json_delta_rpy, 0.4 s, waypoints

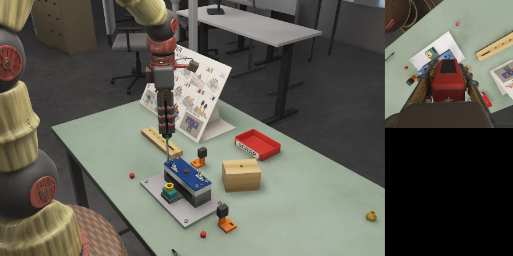R 480 135 220, 0 -2 -100, 62 78 -2, 41. Camera -100 -562 735, 60 61 -51, 71 -70 0

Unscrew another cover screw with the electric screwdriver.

{"arm": {"position": {"x": -1.7, "y": -1.7, "z": -6.6}, "rotation": {"roll": -0.2, "pitch": -0.2, "yaw": 0.1}, "grip": 0.24}}
